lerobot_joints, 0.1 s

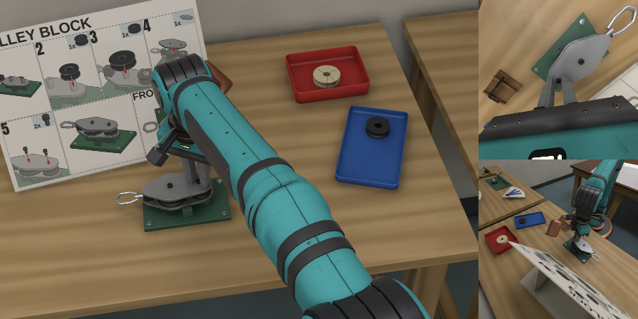R joints 48 11 91 0 78 48, 534 -527 913, 0 0 -100, 99 -11 0, 15. Base. Camera 154 231 1877, 25 -63 -74, -95 -30 -6
{"j1.pos": 48.1, "j2.pos": 11.2, "j3.pos": 91.2, "j4.pos": 0.0, "j5.pos": 77.5, "j6.pos": 48.1, "grip.pos": 14, "forward.pos": 0.0, "left.pos": 0.0, "turn_left.pos": 0.0}

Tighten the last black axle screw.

{"j1.pos": 48.1, "j2.pos": 11.2, "j3.pos": 91.3, "j4.pos": 0.1, "j5.pos": 77.3, "j6.pos": 10.5, "grip.pos": 14, "forward.pos": -0.1, "left.pos": 0.0, "turn_left.pos": 0.0}
